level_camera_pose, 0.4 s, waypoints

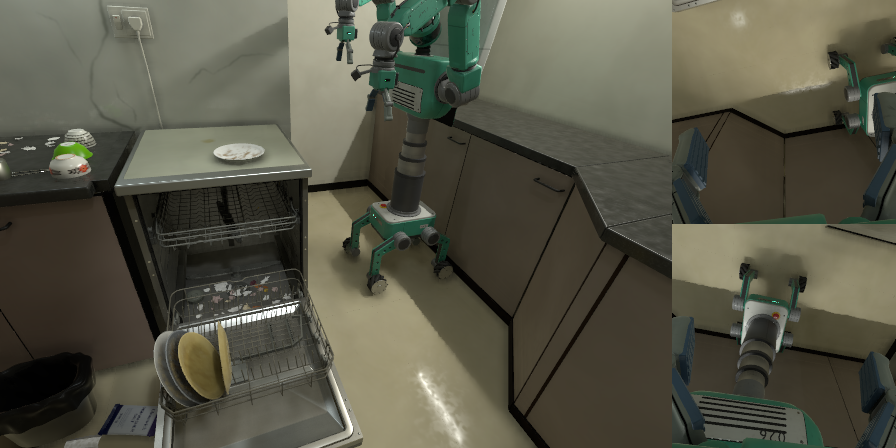R 41 139 1548, 0 100 0, -33 0 94, 116. L 143 241 1060, 0 100 0, -33 0 94, 116. Base. Camera 1103, 2 52 85, 100 -5 0
R510535637500600500467500594116 L536560515500600500467500594116 B500500500

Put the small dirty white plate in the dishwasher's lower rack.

R510535636500600500466500594116 L536561515500600500466500594116 B503588417
